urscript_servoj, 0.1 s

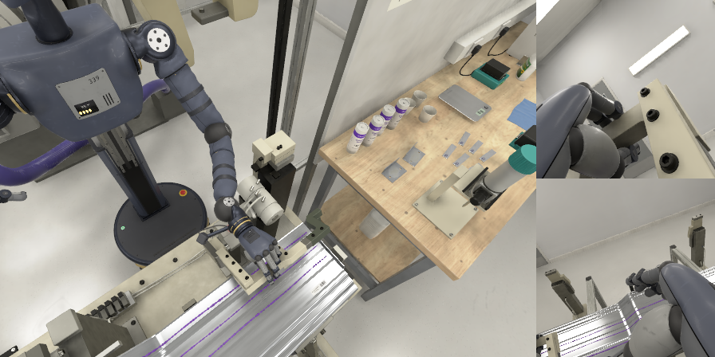R joints 70 60 -22 128 -113 92 -78, 506 -228 812, 45 64 -62, 84 -55 4, 96, tips 15 -12 123, 21 106 124, 4 106 125, -13 107 122, -28 104 102. L joints 37 13 -36 75 -48 -31 74, 778 126 493, 82 1 -57, -57 0 -82, 0, tips 17 -38 122, 23 -54 124, 5 -47 122, -11 -44 56, -23 -42 51. Torso joints 856. Camera 887 -40 1271, -38 38 -84, 62 78 7
servoj([1.2257, 1.0419, -0.3873, 2.2421, -1.9807, 1.6024, -1.3635]) # right
rq_move(0) # right
set_thumb([0.015, -0.012, 0.123]) # right
set_index([0.021, 0.106, 0.124]) # right
set_middle([0.004, 0.106, 0.125]) # right
set_ring([-0.013, 0.107, 0.122]) # right
set_little([-0.028, 0.104, 0.102]) # right
servoj([0.6463, 0.2210, -0.6235, 1.3147, -0.8324, -0.5487, 1.2948]) # left
rq_move(255) # left
set_thumb([0.017, -0.038, 0.122]) # left
set_index([0.023, -0.054, 0.124]) # left
set_middle([0.005, -0.047, 0.122]) # left
set_ring([-0.011, -0.044, 0.056]) # left
set_little([-0.023, -0.042, 0.051]) # left
set_torso([0.856])

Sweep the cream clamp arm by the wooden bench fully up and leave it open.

servoj([1.2241, 1.0431, -0.3864, 2.2431, -1.9807, 1.6016, -1.3631]) # right
servoj([0.5365, 0.2340, -0.5737, 1.4997, -1.0882, -0.5453, 1.4265]) # left
set_thumb([0.021, -0.074, 0.103]) # left
set_index([0.019, -0.035, 0.115]) # left
set_middle([0.004, -0.036, 0.113]) # left
set_little([-0.022, -0.042, 0.051]) # left
set_torso([0.857])
